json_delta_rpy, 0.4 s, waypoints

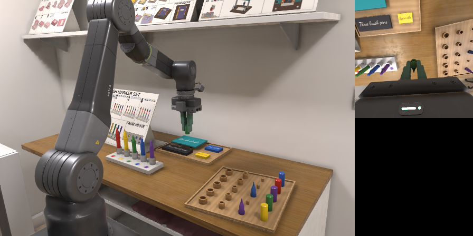R 588 44 185, 0 0 -100, 0 -100 0, 14. Base. Camera -267 -615 529, 74 61 -27, 63 -78 -4

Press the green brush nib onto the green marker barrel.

{"arm": {"position": {"x": -37.6, "y": 144.6, "z": 3.8}, "rotation": {"roll": 0.3, "pitch": 0.1, "yaw": 0.1}, "grip": 0.00}}
